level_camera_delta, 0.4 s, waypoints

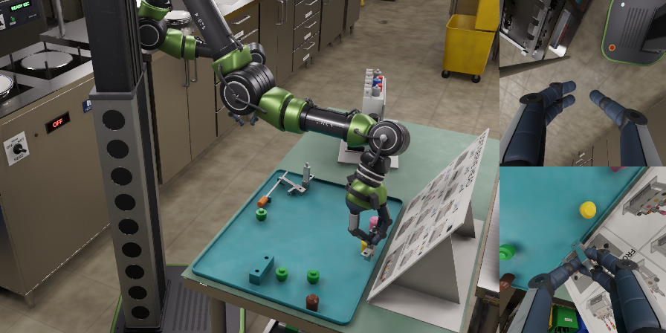R 272 775 987, 22 97 -4, 92 -20 33, 0, tips 0 -7 145, 12 11 147, -12 0 143. L -11 862 1750, 19 98 1, -98 19 -4, 20, tips 0 19 145, 12 -18 147, -12 -18 147. Base. Camera 1772, 0 51 86, 100 0 0

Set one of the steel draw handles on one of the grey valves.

R523426631491462481500t500516491i500480490m500495497 L500500500500500500501t500500500i500500500m500500500 B500500500
